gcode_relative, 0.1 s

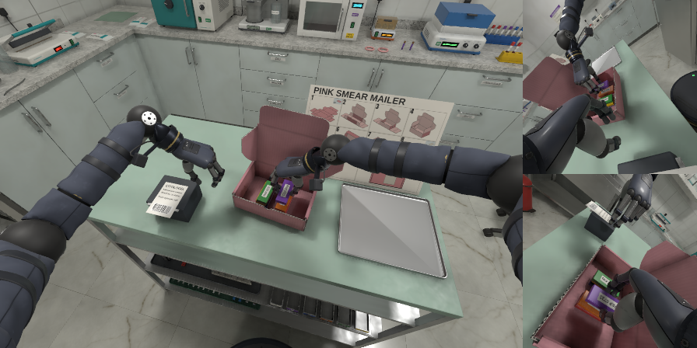R 561 -73 943, 0 0 -100, 39 92 0, 29, tips 15 26 124, 23 70 125, 7 70 125, -10 43 56, -22 41 51. L 552 157 999, -1 -5 -100, 7 100 -5, 30, tips 15 -24 124, 24 -69 125, 6 -69 125, -10 -40 66, -21 -39 59. Base. Head 0 49. Camera 128 0 1516, 66 0 -75, 0 -100 0

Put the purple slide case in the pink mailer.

T1 G91 G1 X-0.2 Y0.3 Z-7.6 A0.0 B0.0 C0.0 S13.4
T2 G91 G1 X0.0 Y0.0 Z0.0 A0.0 B0.0 C0.0 S30.4
